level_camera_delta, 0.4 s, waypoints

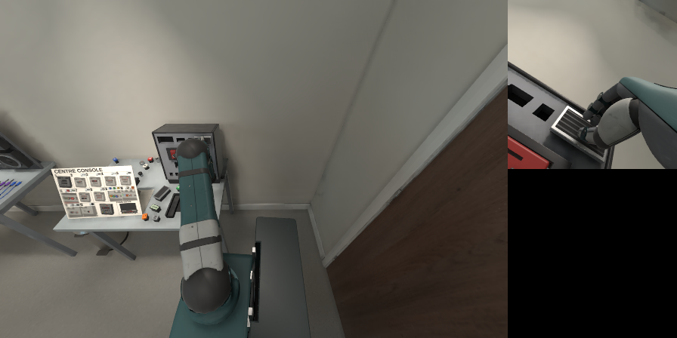R -301 572 800, -27 24 93, -1 -97 25, 14, tips 15 32 124, 21 61 126, 4 61 125. Base. Head -86 45. Camera 902, 0 70 71, 100 0 0

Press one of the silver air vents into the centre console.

R500504514500500500501t500499500i500500500m500500500 B500500500 E501500
